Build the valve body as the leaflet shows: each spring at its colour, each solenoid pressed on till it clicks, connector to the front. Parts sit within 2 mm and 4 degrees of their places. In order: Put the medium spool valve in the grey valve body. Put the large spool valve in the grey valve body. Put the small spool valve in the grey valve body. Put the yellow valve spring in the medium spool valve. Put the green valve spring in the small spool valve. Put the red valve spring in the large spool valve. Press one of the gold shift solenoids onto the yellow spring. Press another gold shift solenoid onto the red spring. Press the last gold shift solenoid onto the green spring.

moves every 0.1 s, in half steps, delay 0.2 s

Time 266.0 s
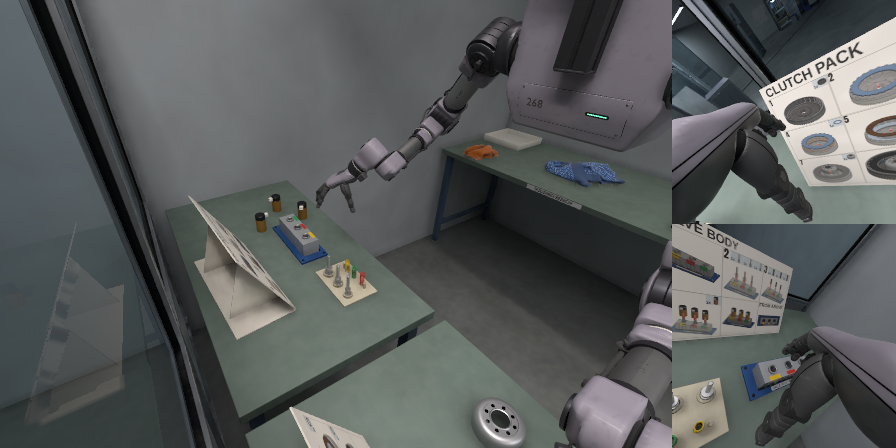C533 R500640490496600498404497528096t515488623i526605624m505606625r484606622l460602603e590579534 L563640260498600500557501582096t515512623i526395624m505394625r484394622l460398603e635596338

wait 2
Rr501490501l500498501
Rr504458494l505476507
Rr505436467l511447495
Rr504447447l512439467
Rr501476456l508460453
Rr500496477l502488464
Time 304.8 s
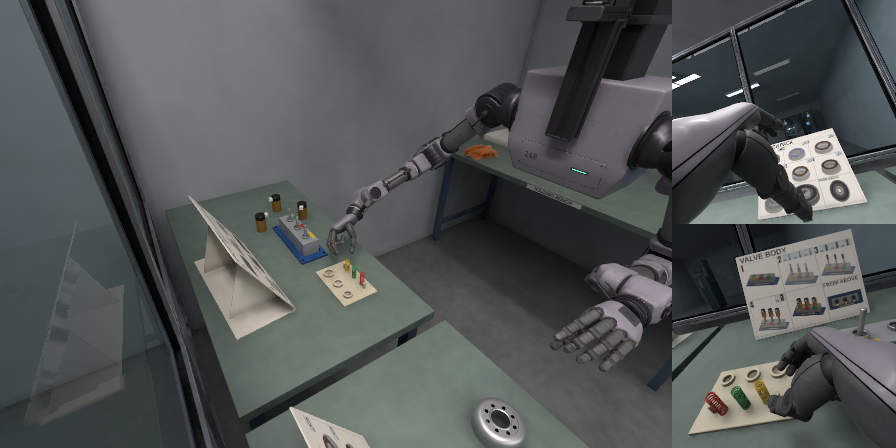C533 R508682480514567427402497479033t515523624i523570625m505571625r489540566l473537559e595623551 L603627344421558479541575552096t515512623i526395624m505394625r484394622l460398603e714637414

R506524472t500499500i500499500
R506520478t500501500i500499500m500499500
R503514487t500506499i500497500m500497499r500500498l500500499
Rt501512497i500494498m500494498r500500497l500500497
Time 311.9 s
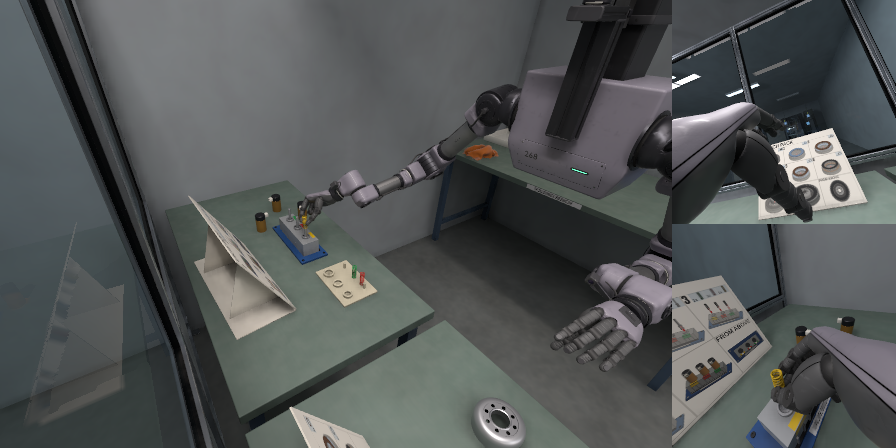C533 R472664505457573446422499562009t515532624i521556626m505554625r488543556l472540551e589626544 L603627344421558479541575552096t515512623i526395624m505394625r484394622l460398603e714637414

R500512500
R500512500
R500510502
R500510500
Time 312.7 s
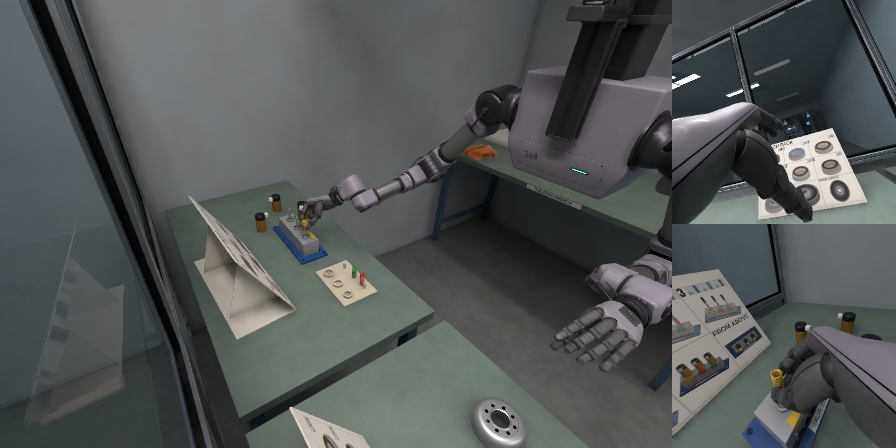C533 R472669505457573446422499562009t515532624i521556626m505554625r488543556l472540551e590628541 L603627344421558479541575552096t515512623i526395624m505394625r484394622l460398603e714637414

R498510500
R500510500
R500510500
R500512500
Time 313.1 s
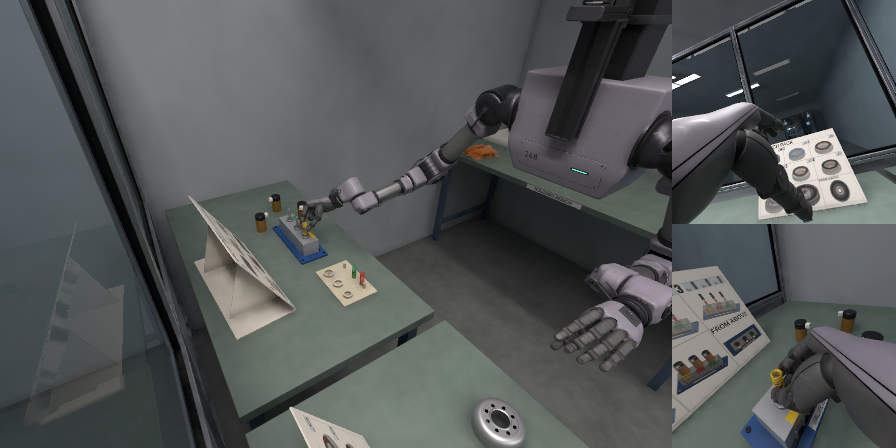C533 R472671505457573447422499562009t515532624i521556626m505554625r488543556l472540551e590629540 L603627344421558479541575552096t515512623i526395624m505394625r484394622l460398603e714637414

R498512500
R500510500
R500508500
hold
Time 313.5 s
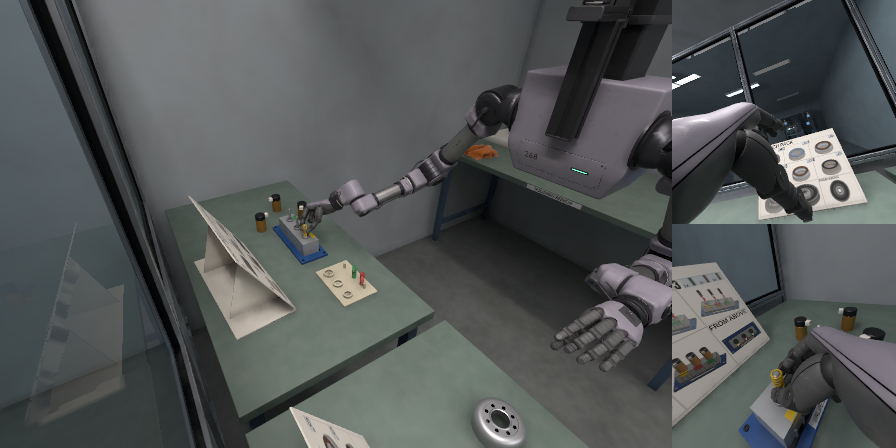C533 R472673505457573446422499562009t515531624i521556626m505554625r488543556l472540551e590630538 L603627344421558479541575552096t515512623i526395624m505394625r484394622l460398603e714637414

R500500500
hold
hold
hold
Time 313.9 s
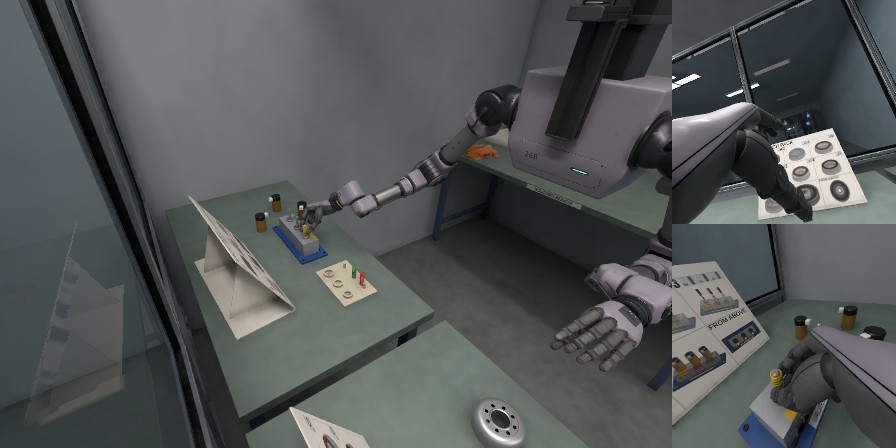C533 R472674505457573446422499562009t516531624i521556626m505554625r488543556l472540551e590630538 L603627344421557479541575552096t515512623i526395624m505394625r484394622l460398603e714637414

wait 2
Rt501511497
R500500500500498500500t500505499i500497499m500498499
R500500500500496500500t500499500i500501500m500501500
hold
Ri500501500m500501500
Rt500499500i500501500m500501500
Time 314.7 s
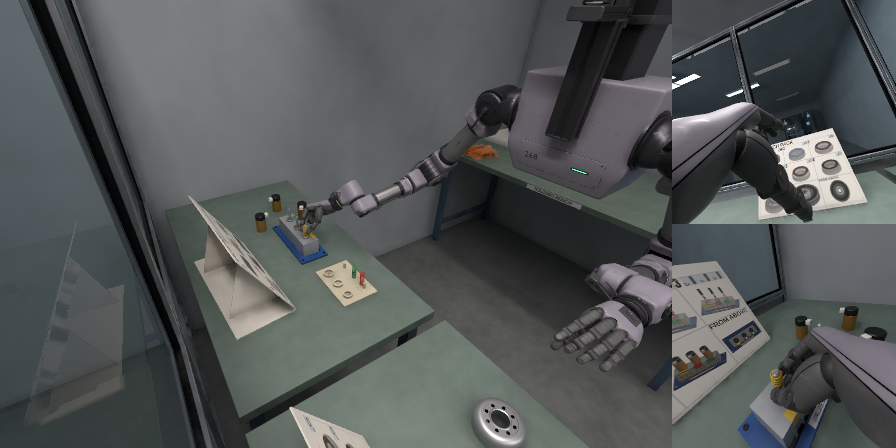C533 R472674505458573446421499561011t515530625i521557626m505555625r488543556l472540551e590630539 L603627344421558479541575552096t515512623i526395624m505394625r484394622l460398603e714637414

R500498500i500502500m500502500
R503482505t500495500i501505500m500506500r500500501l500500501
R513464512500502500500t500492500i501511500m500512500r500498505l500499504
R539458510t500490500i501513500m500514501r500497506
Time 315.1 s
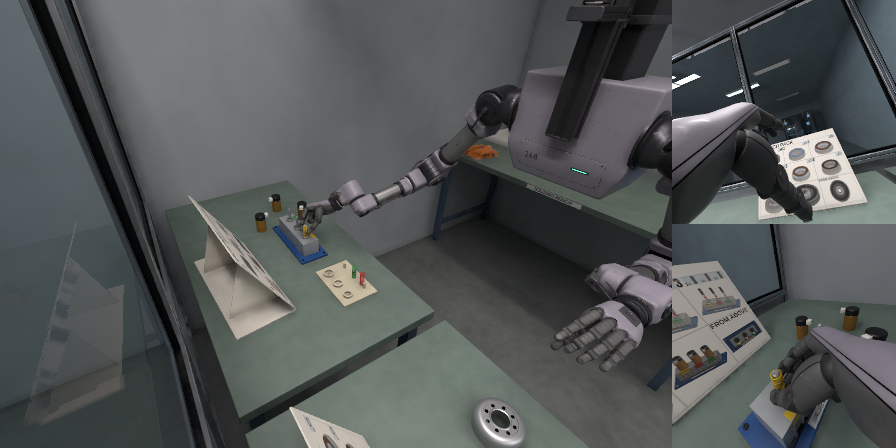C533 R472672506458572446421499561015t515528625i522559626m505557625r488543556l472540551e590629540 L603627344421558479541575551096t515512623i526395624m505394625r484394622l460398603e714637414

R567466500498498500500t500492500i501511500m500512501r500498507l500499505
R593478487498494502500t500496500m500507500r500499505l500499504
R603490476496492503500t500499500r500500504l500499504
R604502460496490503500t500502500
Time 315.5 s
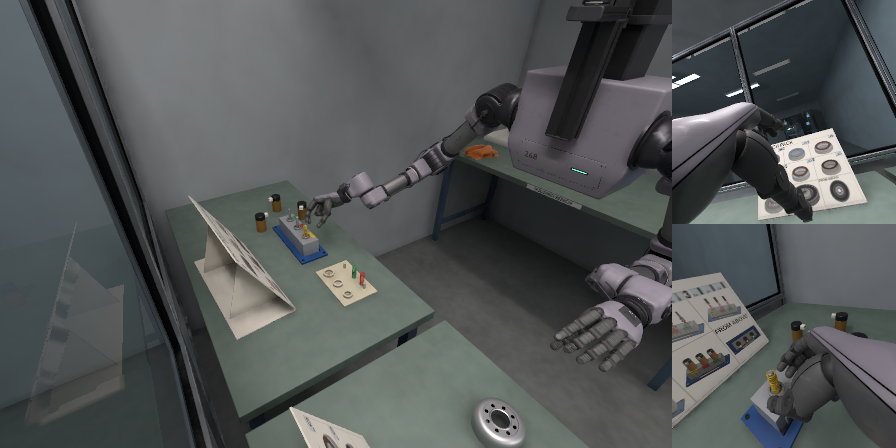C533 R485665506457572445420499561039t515518625i523573626m505572626r489540564l473539557e598622553 L603627345421558479541575552096t515512623i526395624m505394625r484394622l460398603e714637414

R595514446496490503500
R581526428495488503500
R569534420495488503500
R561536420496488503500
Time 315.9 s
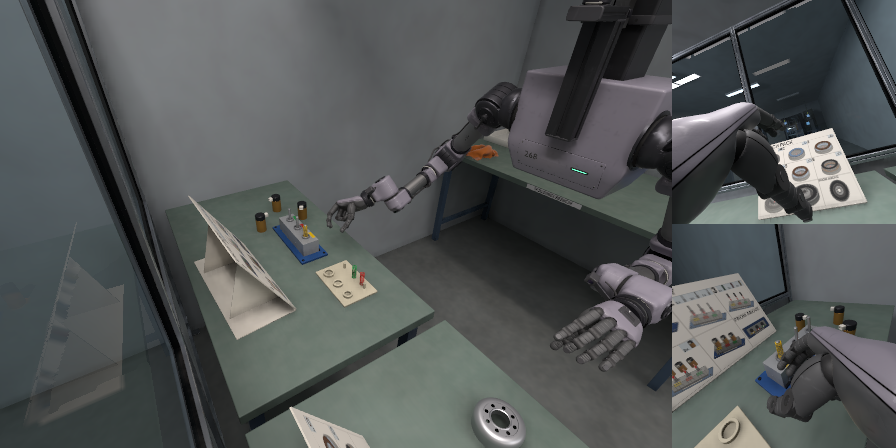C533 R506668492460569440416498554038t515520625i523573626m505573625r489540566l473538559e613626552 L603627344421558479541575552096t515512623i526395624m505394625r484394622l460398603e714637414

R559536422496490503500
R552534434496492501500
R542530448498492500500
R524524470498494500500
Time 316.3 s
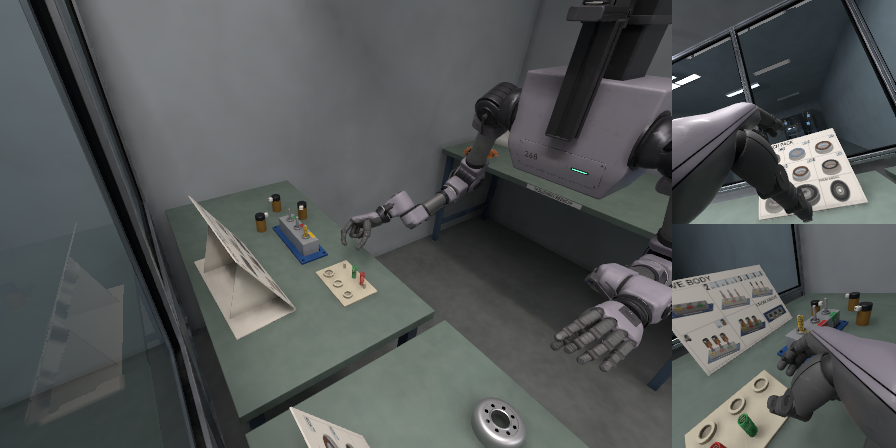C533 R517675478462568437413498550038t515520625i523573626m505573625r489540566l473538559e629637533 L603627344421558479541575552096t515512623i526395624m505394625r484394622l460398603e713637414

R513522485
R504514497
hold
hold
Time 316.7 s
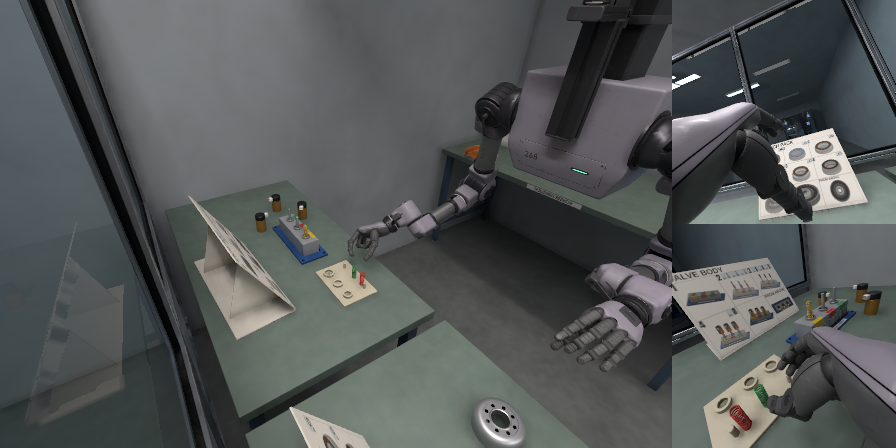C533 R520679474463567435412498548038t515520625i523573626m505573625r489540566l473538559e633639528 L603627344421558479541575552096t515512623i526395624m505394625r484394622l460398603e714637414

hold
R495514485t500502500i500496499m500498500
R490528471t500505500i499495499m500495500
R486534464500500502500t500505500
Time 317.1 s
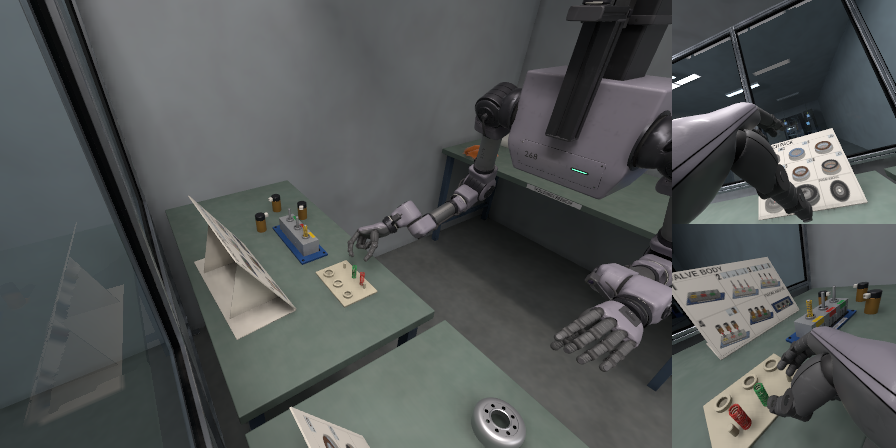C533 R520680473464567435412498547037t515520625i523573626m505573625r489540566l473538559e632639526 L603627345421558479541575552096t515512623i526395624m505394625r484394622l460398603e714637414

R485534466m500499500
R486528474t499500500m500499500
R488520480t500501499
R494510491t500506499i500498500m500496499r500500499l500500499
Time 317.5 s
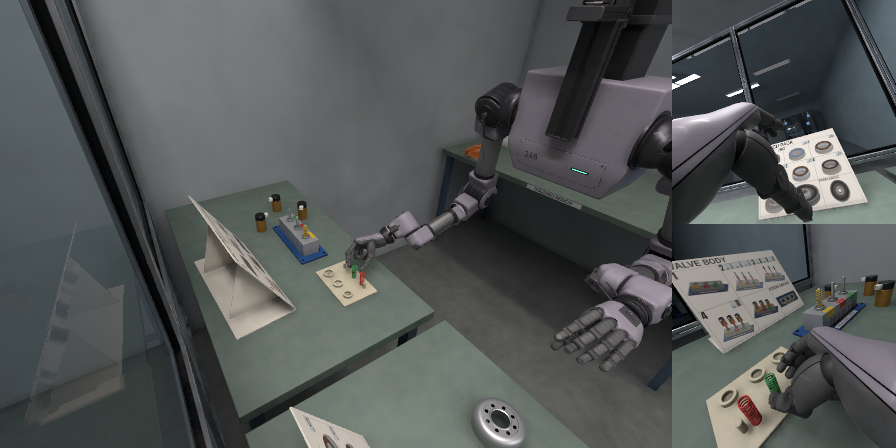C533 R516687466463567436412497547029t515525625i522569625m505569625r489540566l473538559e630643517 L603627344421558479541575552096t515512623i526395624m505394625r484394622l460398603e714637414

Rt500501500i500501500m500499500r500500501l500499500
Rt500504500i500499500m500498500r500500499
R500502500t500497500m500501500r500500501l500500501
Rt500498500m500501500
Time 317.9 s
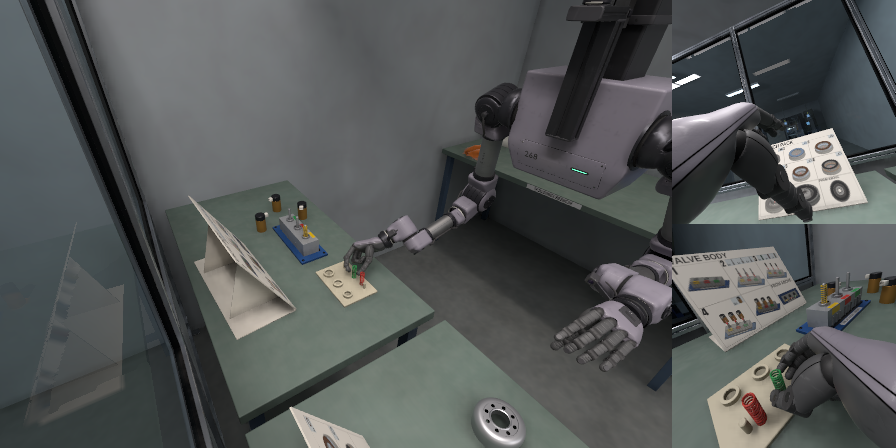C533 R516688465463567436412497547025t515528624i522568625m505567625r489540566l473537559e629643516 L603627344421558479541575552096t515512623i526395624m505394625r484394622l460398603e714637414

hold
Rt500501500m500499500
Rt500504500i500496500m500496500
hold
Rt500503500m500496500
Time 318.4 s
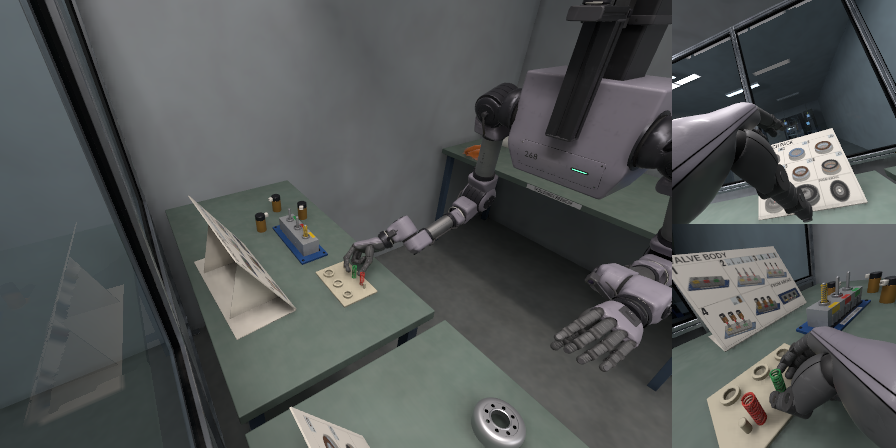C533 R516688465463567436412497547024t515527624i522567625m505567625r489540566l473538560e629643515 L603627344421558479541575552096t515512623i526395624m505394625r484394622l460398603e714637414

Rt500503500i500496500m500496500
Ri500496500m500496500
Rt500503500m500496500
Rt500498500i500496500m500495500
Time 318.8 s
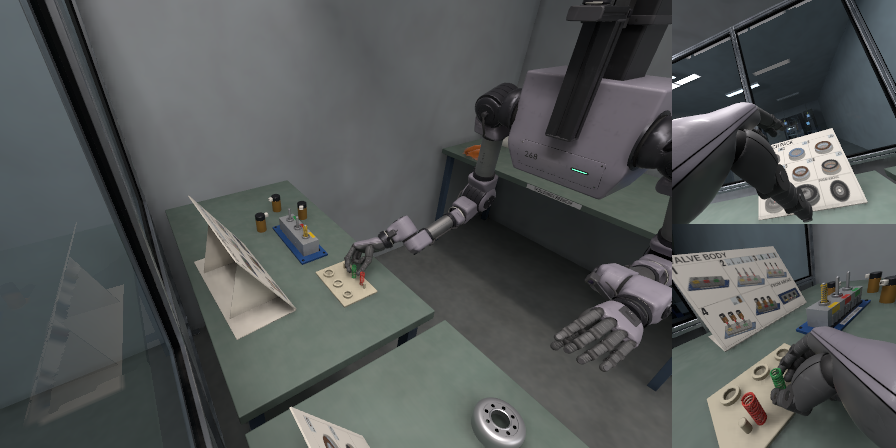C533 R516688465463567436412497547015t515531624i522561625m505561625r489540566l473538560e629643515 L603627344421558479541575552096t515512623i526395624m505394625r484394622l460398603e714637414

Rt500498500i500496500m500495500
Ri500496500m500495500
Ri500495500m500495500
Rt500501500i500499500m500499500
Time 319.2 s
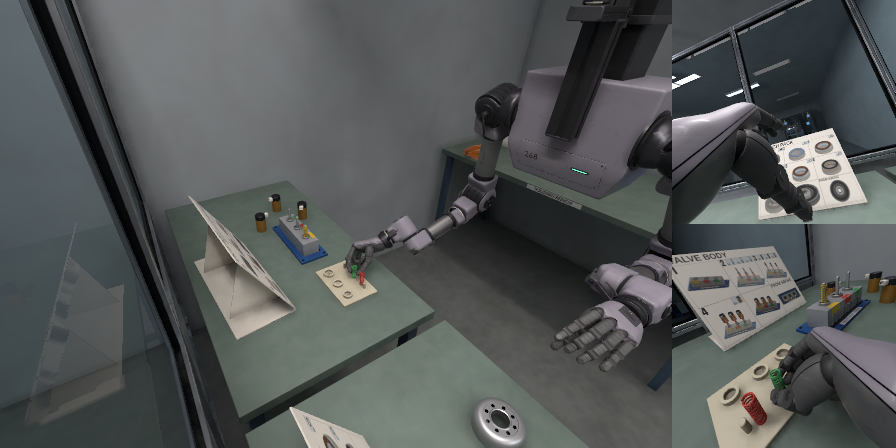C533 R516688465463567436412497547013t515529624i521557625m505556625r489540566l473538560e629643516 L603627344421557479541575552096t515512623i526395624m505394625r484394622l460398603e714637414

Rt500506499i500498499m500498499r500500499l500500499
Rt501511497i500497498m500497497r500500497l500500497
Rt501513497i500495498m500495497
R500496500t501511497r500500497
R500480500i499493498r500500497l500500498
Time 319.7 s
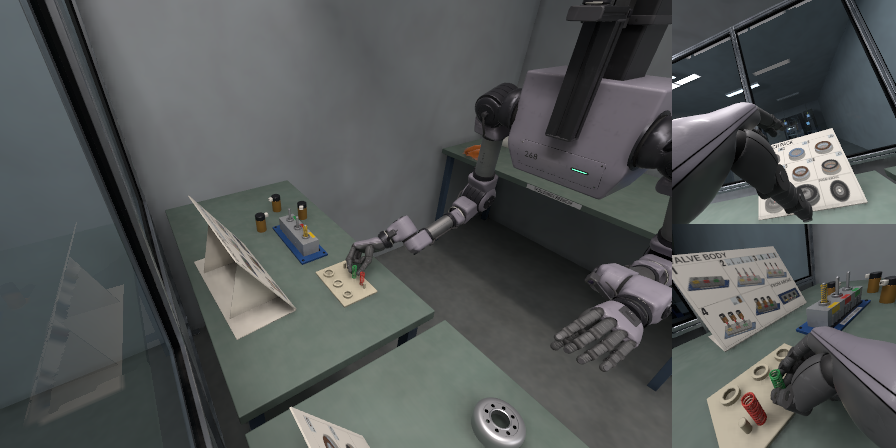C533 R516688465463567436412497547010t515531624i521557625m505555624r489540564l473538557e629643516 L603627344421558479541575552096t515512623i526395624m505394625r484394622l460398603e714637414

R495464503l500500498
R480452521500504500500r500500497l500500498
R461446541502510498500r500500497l500500498
R445450558502514498500
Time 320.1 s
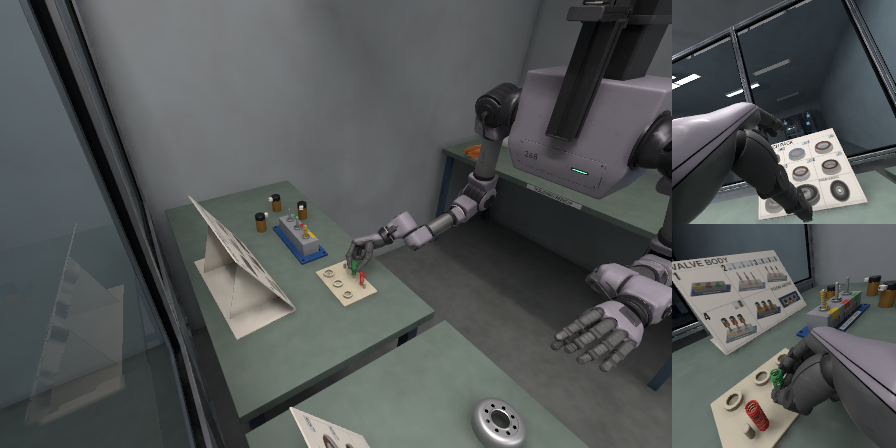C533 R515682467462567436412497548009t515532624i521557625m505554624r489540561l473538555e628643518 L603627344421558479541575551096t515512623i526395624m505394625r484394622l460398603e714637414

R435454569502516500500r500501497l500501498
R430458576502516500500
R432460575504516499500
R432456573504518499500m500497499r500501499l500501498
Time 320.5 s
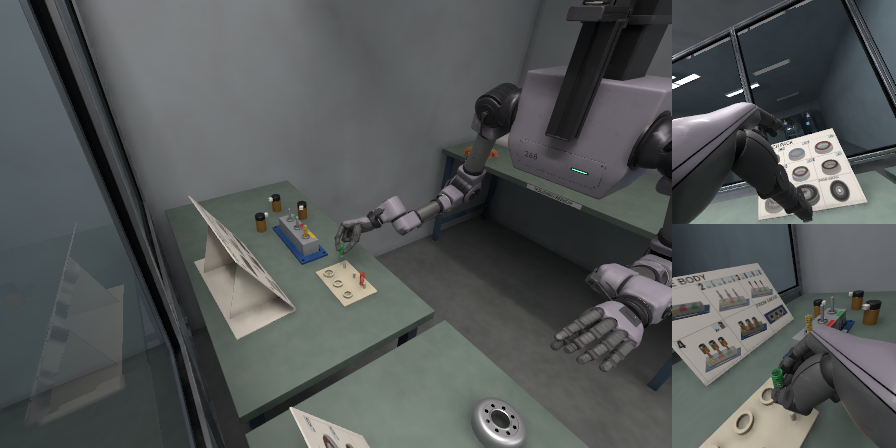C533 R500671483456568441419498558009t515532624i521557625m505554624r488541557l473539553e616639531 L603627344421558479541575551096t515512623i526395624m505394625r484394622l460398603e714637414

R433456571502518500500
R431456572502518498500
R430458576504518497500
R430460576504518499500
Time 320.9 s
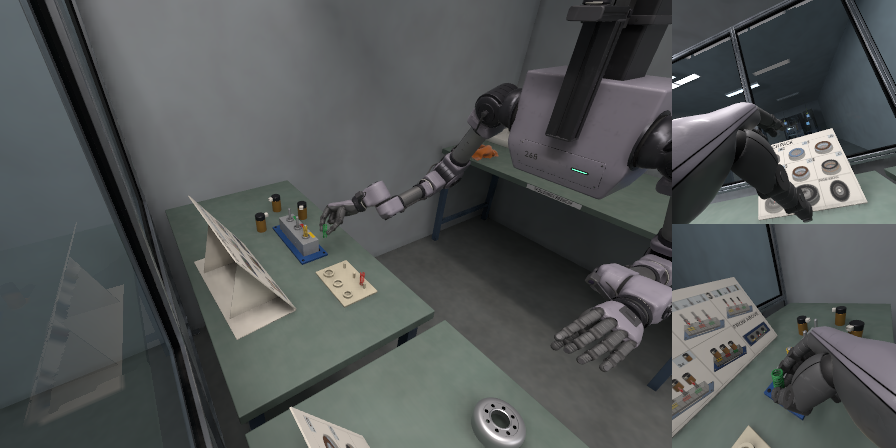C533 R487663497451569447425498567009t515532624i521557625m505554625r488542556l472539551e602630544 L603627344421557479541575551096t515512623i526395624m505394625r484394622l460398603e714637414

R428464578504518499500
R426474579502518498500
R428484576502518498500
R430496574504518499500
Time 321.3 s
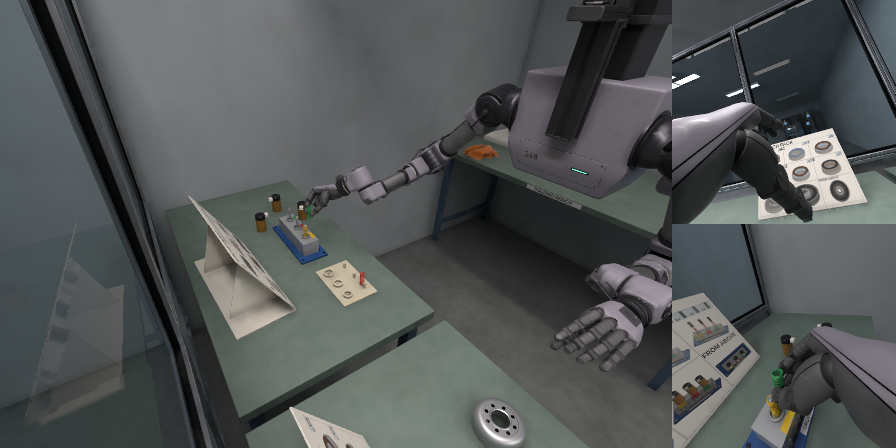C533 R472656514446571455434498575009t515532624i521557625m505554625r488542556l472539551e589621550 L603627345421557479541575552096t515512623i526395624m505394625r484394622l460398603e714637414

R431506572504518499500
R442510563502516498500
R453510551502512500500
R470512533502508500500
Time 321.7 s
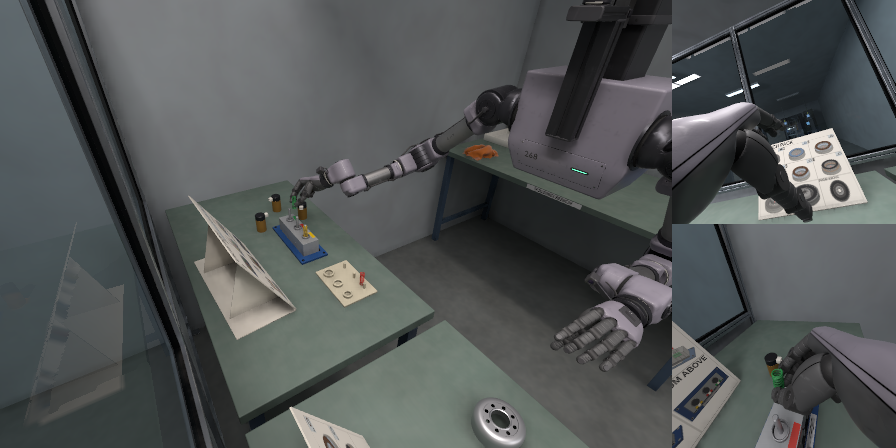C533 R457656531442572463445498583009t515532624i521557625m505554625r488542556l472539551e580620546 L603627344421557479541575552096t515512623i526395624m505394625r484394622l460398603e714637414

R487518515
R496512503
R500506500
R500500498500502500500
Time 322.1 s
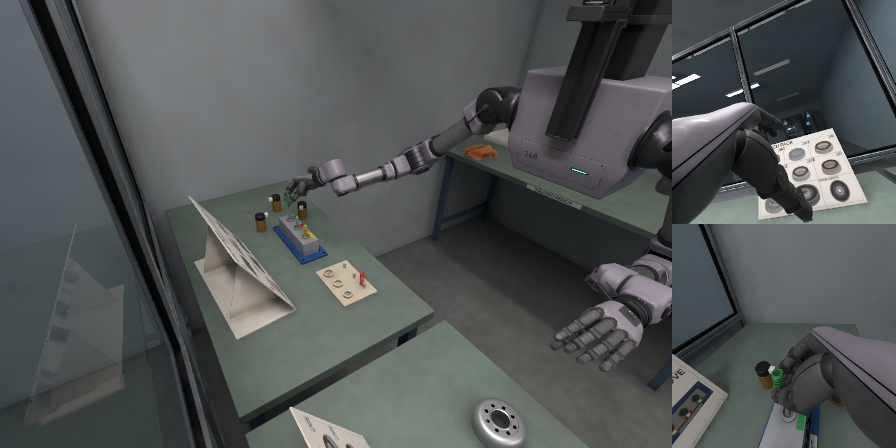C533 R454658534441573465447498585009t515532624i521557625m505554625r488542556l472539551e577620542 L603627344421558479541575552096t515512623i526395624m505394625r484394622l460398603e714637414

Rt503510498i499492497r500501499l500501500
hold
R500502500502500500500
R500502502504500499500
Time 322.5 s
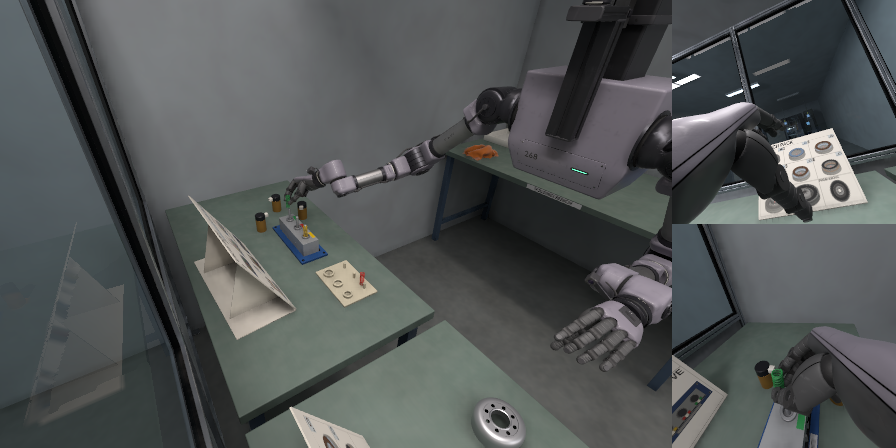C533 R454658534441573465447498585009t515532624i521557625m505554625r488543556l472540551e577621542 L603627344421558479541575552096t515512623i526395624m505394625r484394622l460398603e714637414

R502504502505500497500
R502504502505500497500
R500502500505500497500
hold
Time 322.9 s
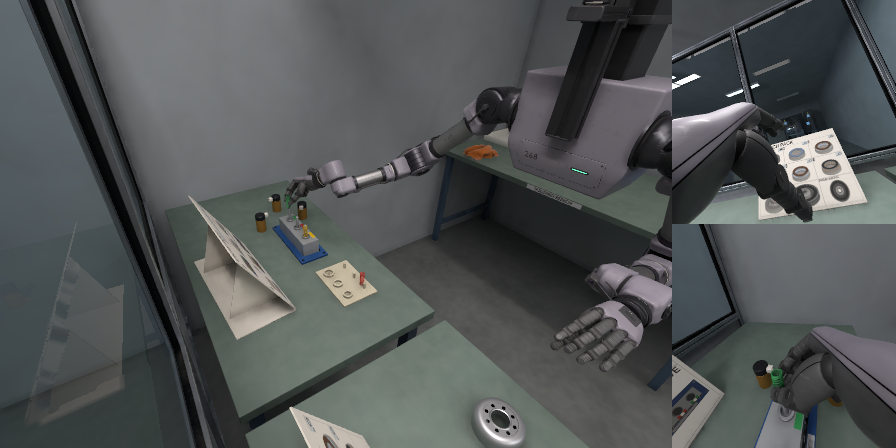C533 R454659534442575468447496585009t516532624i521557625m505554625r488543555l472540551e576621541 L603627344421558479541575552096t515512623i526395624m505394625r484394622l460398603e714637414

hold
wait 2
R502502502
R503504504500502502500
R503506504
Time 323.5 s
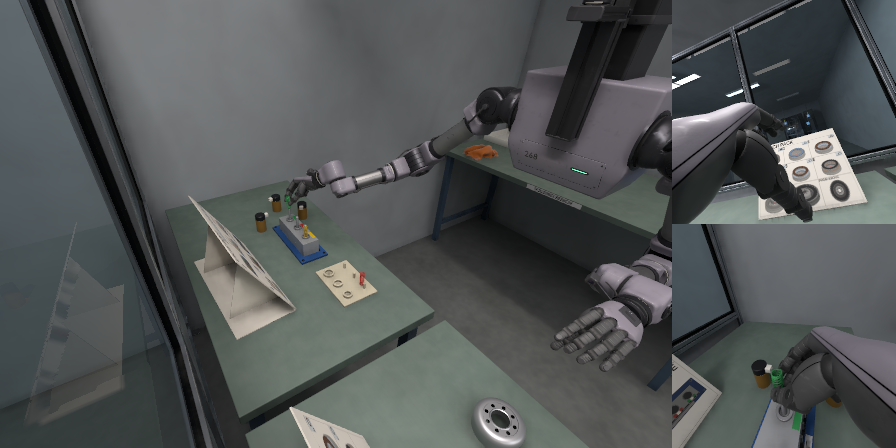C533 R454659534443576469447495585009t516532624i521557625m505554625r488543555l472540551e576621541 L603627344421557479541575552096t515512623i526395624m505394625r484394622l460398603e714637414

R500508502t501510497m500498499
R500506500
R500506500
R500508500
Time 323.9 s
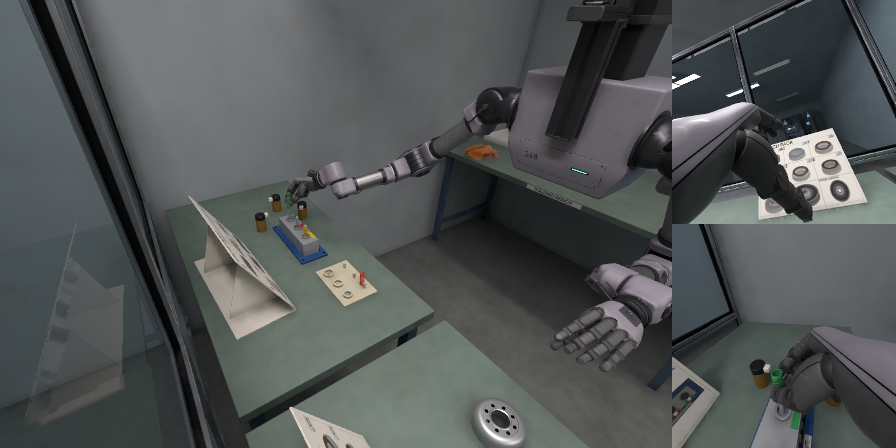C533 R454661535442575470448494585009t515532624i521557625m505554625r488543555l472540551e577622540 L603627344421558479541575552096t515512623i526395624m505394625r484394622l460398603e714637414

R500508500
R500510500
R502510500
R502510500
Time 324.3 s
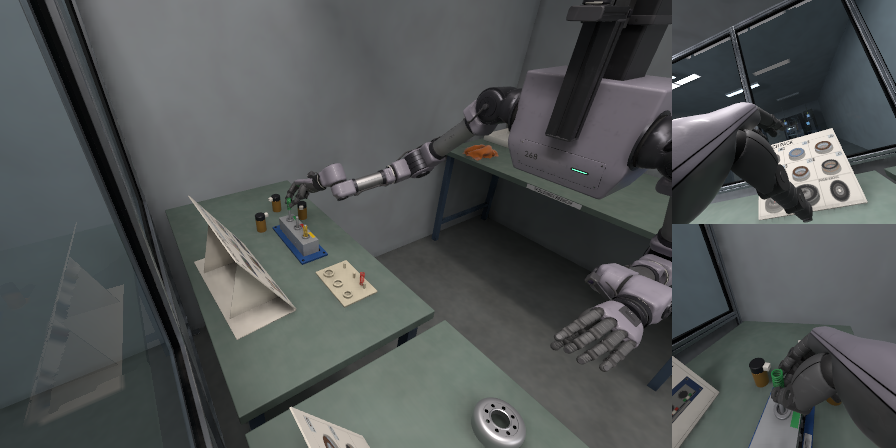C533 R454662535442575470448494585009t515532624i521557625m505554625r488543555l472540551e577623539 L603627344421558479541575552096t515512623i526395624m505394625r484394622l460398603e714637414

R500512500
R498512500
R498510500
R500510500
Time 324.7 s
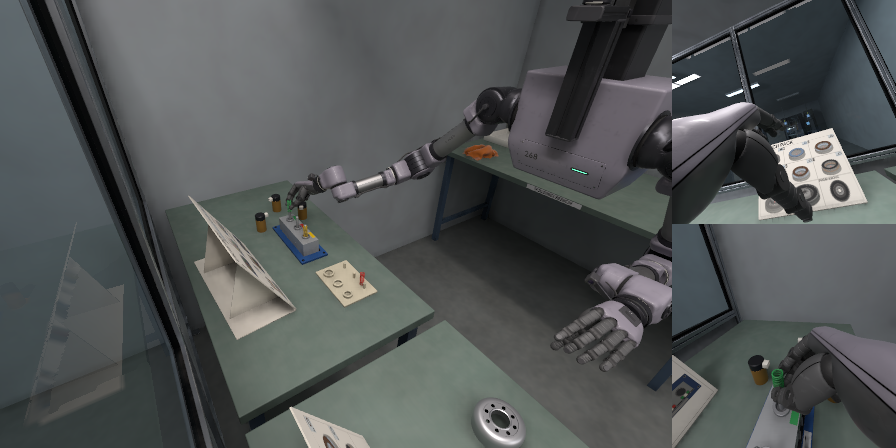C533 R455665535442575470448494585009t515532624i521557625m505554625r488543555l472540551e577623538 L603627344421558479541575552096t515512623i526395624m505394625r484394622l460398603e714637414

R500512500
R502512500
R500510502
R500512502
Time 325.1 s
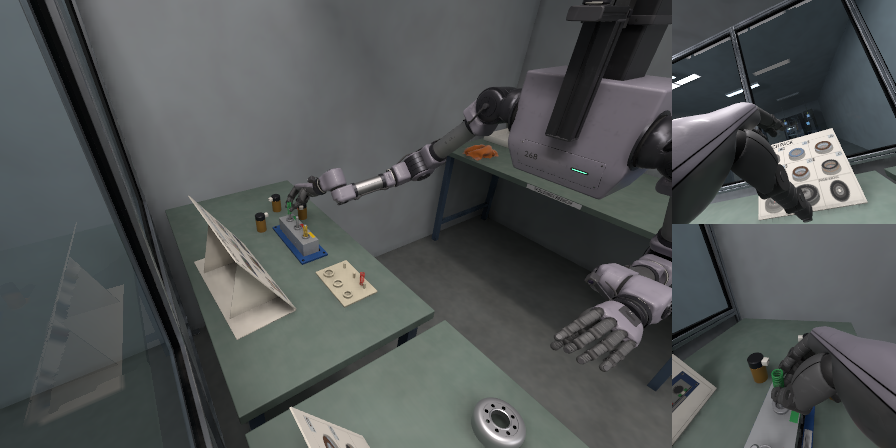C533 R455667535442575470448494585009t515532624i521557625m505554625r488543555l472540551e577624537 L603627344421558479541575552096t515512623i526395624m505394625r484394622l460398603e714637414

R500512500
R500512498
R500510500
R500510500
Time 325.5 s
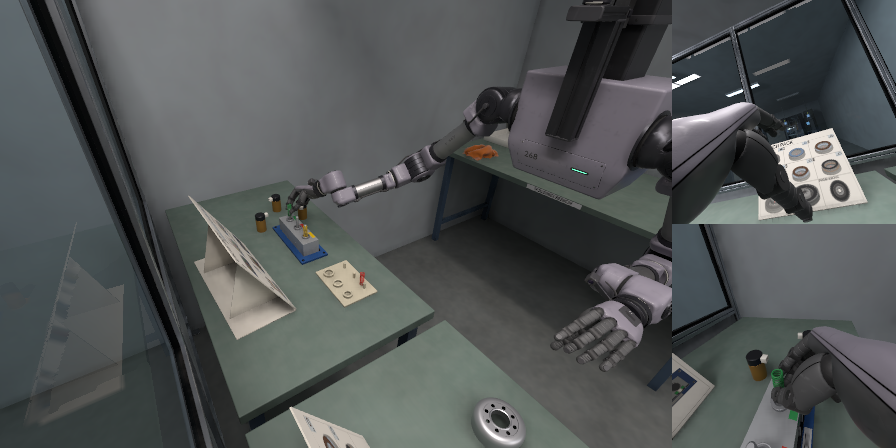C533 R455669535442575470448494585009t515532624i521557625m505554625r488543555l472540551e576625535 L603627344421558479541575552096t515512623i526395624m505394625r484394622l460398603e714637414

R500510500
R500510500
R500510500
R500510500
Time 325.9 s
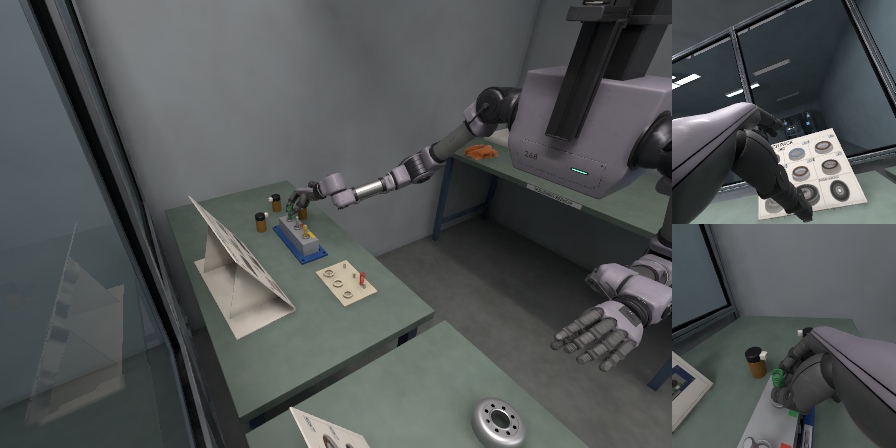C533 R455672535442575470448494585009t515532624i521557625m505554625r488543555l472540551e576626534 L603627344421558479541575552096t515512623i526395624m505394625r484394622l460398603e714637414

R500508500
hold
hold
hold
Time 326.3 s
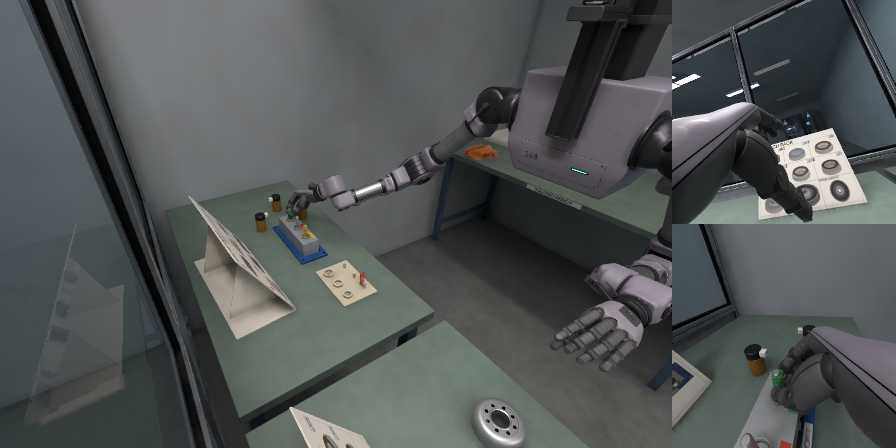C533 R454674535442575470448494585009t515532624i521557625m505554625r488543555l472540551e576626533 L603627344421558479541575552096t515512623i526395624m505394625r484394622l460398603e714637414

R500502500500498500500t501505499i500496499m500499500
R500502500500496500500t499500500i500499500m500499500
R500500502500496500500t500499500i500501500m500501500
hold
Rt500499500i500501500m500502500
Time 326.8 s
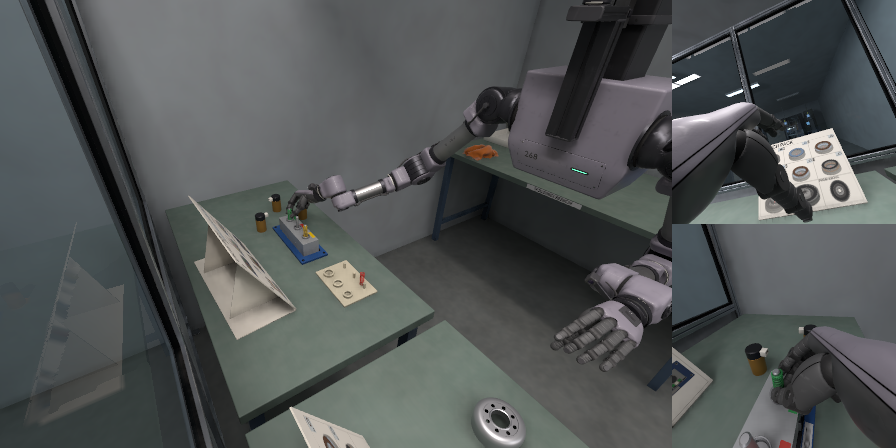C533 R454674535442575468446494584011t515530624i521558626m505554625r488543555l472540551e576626534 L603627344421557479541575552096t515512623i526395624m505394625r484394622l460398603e714637414

R500496500i500501500m500502500
R507482505t500495500i501505500m500506500r500500501
R516464507t500492500i501510500m500512500r500498505l500499504
R531452493498494502500t500490500i501512500m500514500r500497506l501497505
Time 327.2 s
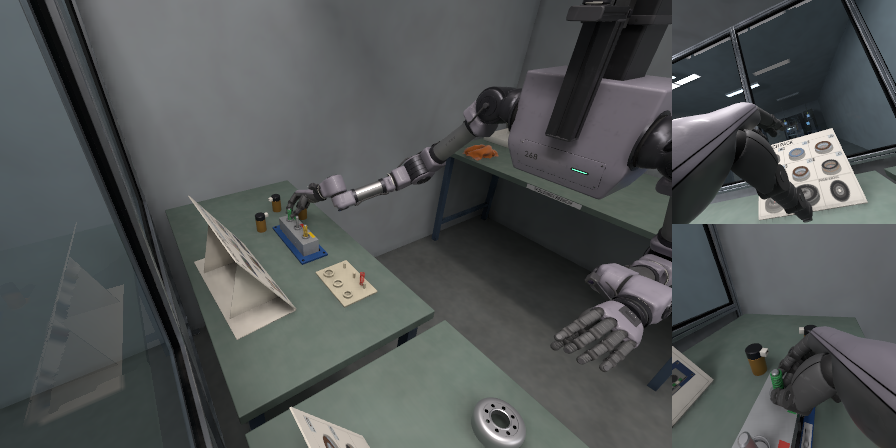C533 R455672535442575468446494584015t515529624i522560626m505557625r488543556l472540551e577625535 L603627344421557479541575551096t515512623i526395624m505394625r484394622l460398603e714637414

R545452470498486502500t500492500i501510500m500512500r500497507l501498506
R560458447498476500500t500496500r500499506l500499504
R570466432496468501500t500499500l500500503
R574476425494464501500t500501500l500500502
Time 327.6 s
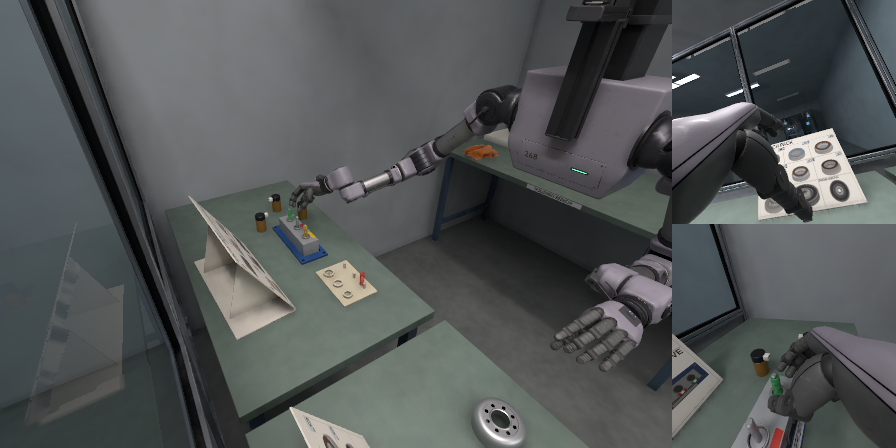C533 R464662530445574463439494579038t515519624i523572626m505572625r489540563l473538557e585620549 L603627344421558479541575551096t515512623i526395624m505394625r484394622l460398603e714637414

R577484421494462501500r500500501
R575498419494462501500l500500501
R571512420496462501500
R570526422496462501500
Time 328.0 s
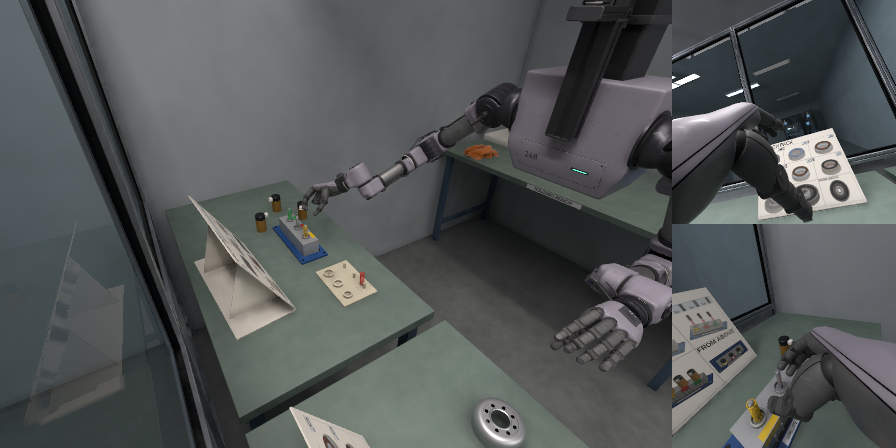C533 R482659511457572446419495559038t515520624i523573626m505573625r489540566l473538559e593614560 L603627345421558479541575552096t515512623i526395624m505394625r484394622l460398603e714637414

R570532424494464501500
R572534424494464501500
R572532424494464501500
R572532422496462499500
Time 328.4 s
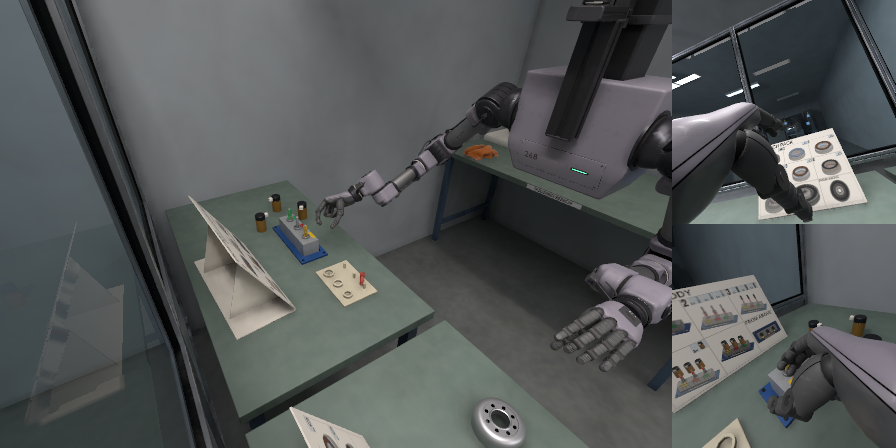C533 R497666494471570435407496536038t515520624i523573626m505573625r489540566l473538559e603619557 L603627344421558479541575552096t515512623i526395624m505394625r484394622l460398603e714637414

R572532422496462499500
R568530425496464499500
R567532427496466499500
R556528435496472501500
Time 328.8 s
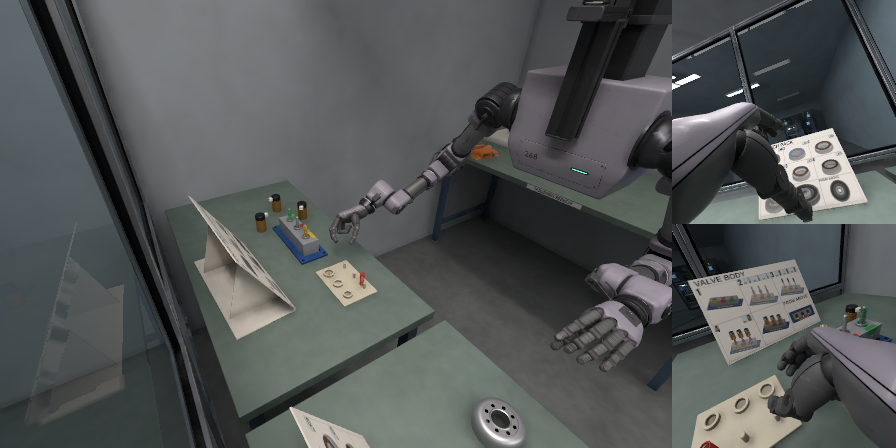C533 R512672477490568428401497512038t515520624i523573626m505573625r489540566l473538559e612627550 L603627344421558479541575552096t515512623i526395624m505394625r484394622l460398603e714637414

R546524446496476501500
R530522465498484498500
R512522487
R504516497
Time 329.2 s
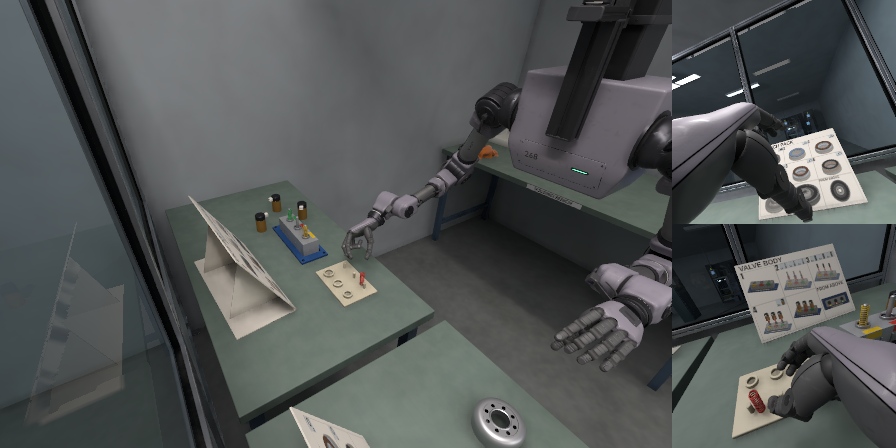C533 R521677468499567425400497498038t515520624i523573626m505573625r489540566l473538559e616632543 L603627344421558479541575552096t515512623i526395624m505394625r484394622l460398603e714637414

R500506498500498500500
hold
hold
R504510491t500502500i500497500m500499500
